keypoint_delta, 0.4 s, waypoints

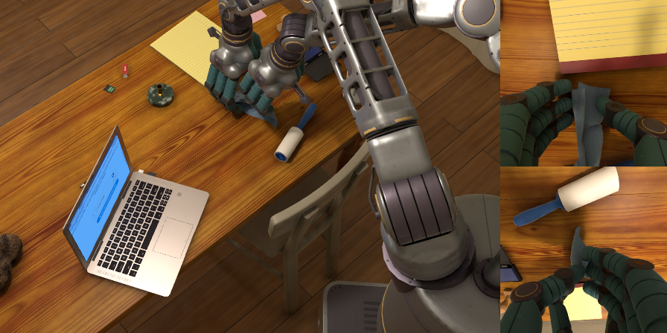R 74 1565 1243, -18 96 21, -77 -1 -64, 0, tips 0 -12 229, 37 9 232, 0 15 234, -37 10 232. L 0 1644 1317, 3 100 -4, 74 1 68, 42, tips 0 36 232, 37 -34 235, 0 -34 234, -37 -34 234. Camera 1679, 2 84 54, 100 -2 0

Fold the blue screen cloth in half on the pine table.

R500500500t500504498i500500499m500494498r500500500 L501500501486501488512501512t500489497i500506499m500506499r500506499
